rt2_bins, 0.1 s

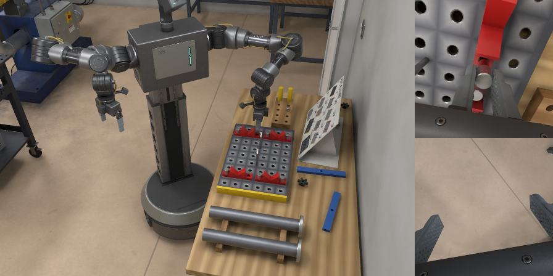R 376 -383 1172, 0 0 -100, 90 45 0, 110. L 425 314 953, 0 0 -100, -80 59 0, 20. Base. Camera 1838 -527 2238, -72 28 -64, 39 92 -3

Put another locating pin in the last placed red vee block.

0 128 128 128 128 128 128 0 128 128 125 128 128 128 255 128 128 128
